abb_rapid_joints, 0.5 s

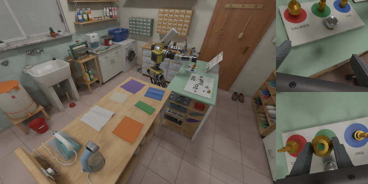R joints 87 53 -79 96 -115 104 102, 506 -346 984, 18 -37 -91, -90 -44 0, 37. L joints 84 5 -92 56 -49 55 116, 519 -142 952, -11 -77 -63, -99 14 0, 110. Torso joints 387. Base. Camera -1332 -1322 1797, 44 64 -63, 83 -56 1
T_ROB_R: MoveAbsJ [86.8,52.9,-79.3,95.8,-115.0,104.2,101.7], vmax, fine, tool0;
T_ROB_R: g_MoveTo 36.6;
T_ROB_L: MoveAbsJ [84.1,5.1,-91.6,55.9,-49.3,54.5,116.1], vmax, fine, tool0;
T_ROB_L: g_MoveTo 110.0;
Set_torso [387.1];
Set_base [0.0,0.0,0.0];

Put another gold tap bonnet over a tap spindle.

T_ROB_R: MoveAbsJ [85.1,53.6,-79.8,96.5,-115.9,102.6,102.3], vmax, fine, tool0;
T_ROB_R: g_MoveTo 31.6;
